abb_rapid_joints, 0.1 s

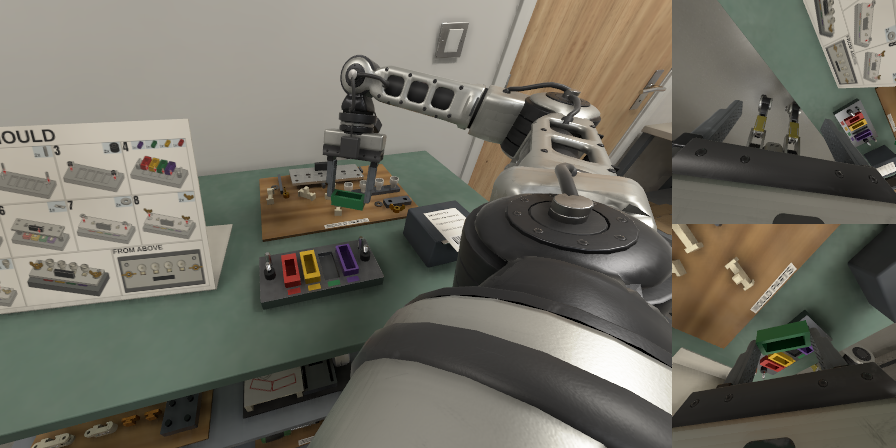R joints 81 90 -74 97 -72 100 82, 337 -445 113, -10 28 -96, -95 -32 0, 67. L joints 129 15 -102 76 -53 99 -120, 434 41 305, 0 0 -100, 0 -100 0, 110. Torso joints 381. Base. Head -53 40. Camera 91 -68 404, 46 -62 -64, -80 -60 0
T_ROB_R: MoveAbsJ [80.5,89.8,-73.5,97.2,-72.1,100.1,81.6], vmax, fine, tool0;
T_ROB_R: g_MoveTo 67.4;
T_ROB_L: MoveAbsJ [129.3,14.6,-101.6,75.7,-53.1,98.7,-119.9], vmax, fine, tool0;
T_ROB_L: g_MoveTo 110.0;
Set_torso [381.2];
Set_base [0.0,0.0,0.0];
Set_head [-53.4,39.8];

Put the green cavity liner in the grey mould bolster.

T_ROB_R: MoveAbsJ [80.0,92.4,-73.1,102.2,-70.9,96.2,93.1], vmax, fine, tool0;
T_ROB_R: g_MoveTo 55.2;
Set_base [-0.2,0.0,0.0];
